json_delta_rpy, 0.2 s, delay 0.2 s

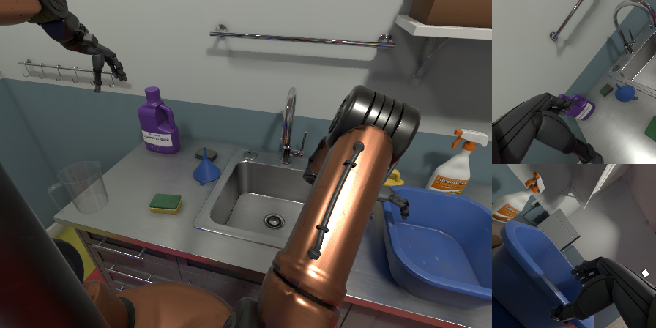R 488 -408 1071, -3 -53 -85, -1 -85 53, 61, tips 13 2 105, 18 76 106, 3 76 105, -10 77 102. L 488 353 1338, 0 0 -100, -100 0 0, 81, tips 13 10 103, 18 -89 104, 3 -89 105, -11 -90 102. Camera -73 -175 1567, 78 21 -58, 27 -96 1

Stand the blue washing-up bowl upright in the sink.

{"right": {"position": {"x": 11.4, "y": -3.3, "z": -2.5}, "grip": 0.70, "thumb": {"thumb_x": -0.1, "thumb_y": 2.3, "thumb_z": -1.0}, "index": {"index_x": 0.0, "index_y": -3.6, "index_z": 0.7}, "middle": {"middle_x": 0.0, "middle_y": -5.2, "middle_z": 0.0}, "ring": {"ring_x": 0.0, "ring_y": -3.8, "ring_z": 0.0}}}
